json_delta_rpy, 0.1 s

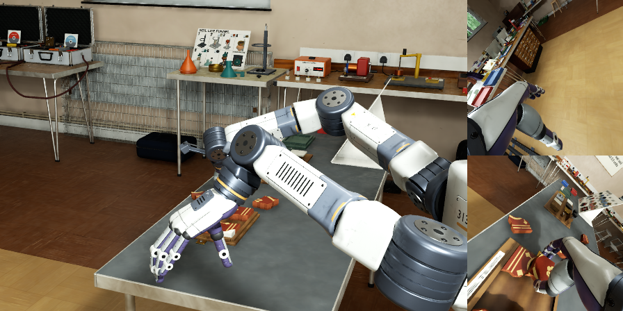R 387 -748 57, 0 0 -100, -58 -81 0, 51, tips 15 14 124, 24 80 125, 6 79 125, -10 42 56, -22 42 51. L 619 -89 218, 0 0 -100, -100 0 0, 96, tips 15 12 123, 21 -106 124, 4 -106 125, -13 -107 122, -28 -104 102. Base. Camera 796 766 688, -26 -92 -30, -96 27 2

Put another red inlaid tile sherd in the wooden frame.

{"right": {"position": {"x": -0.2, "y": 0.7, "z": -1.1}, "rotation": {"roll": 0.0, "pitch": 0.0, "yaw": 0.5}, "grip": 0.38}}
